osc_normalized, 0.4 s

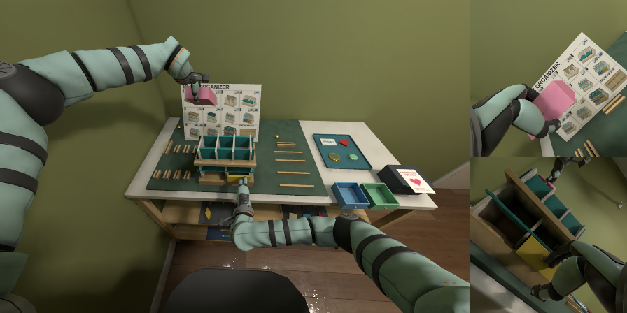R 467 -10 852, 74 0 -67, 67 -8 74, 44, tips 13 11 104, 18 67 105, 3 68 105. L 687 169 1123, 9 1 -100, -100 0 -9, 9, tips 13 -27 103, 17 -49 104, 4 -50 103. Base. Camera 119 4 1414, 68 3 -73, 4 -100 0

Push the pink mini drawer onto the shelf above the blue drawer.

[0.061, -0.005, 0.002, 0.000, 0.000, 0.000, -0.09, 0.000, 0.000, 0.000, 0.000, 0.000, 0.000, 0.000, 0.000, 0.000, 0.000, 0.000, 0.000, 0.000, 0.000, 0.000, 1.00, 0.000, 0.000, 0.000, 0.000, 0.000, 0.000, 0.000, 0.000, 0.000, 0.000, 0.000, 0.000]
